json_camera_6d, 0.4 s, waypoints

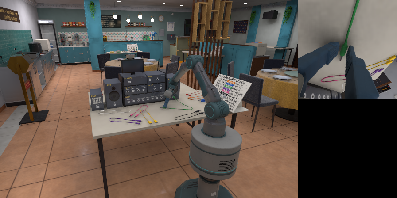R 157 71 1731, -31 95 1, -11 -2 -99, 21. Base. Camera 1511, -1 -93 -36
{"arm": {"position": [0.157, 0.071, 1.731], "rotation": [0.943, 0.314, -0.112, -0.111, -0.021, -0.994], "gripper": 0.021}, "base": [0.000, 0.000, 0.000]}

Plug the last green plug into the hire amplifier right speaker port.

{"arm": {"position": [0.157, 0.076, 1.731], "rotation": [0.943, 0.314, -0.112, -0.112, -0.020, -0.994], "gripper": 0.016}, "base": [0.000, 0.000, 0.000]}
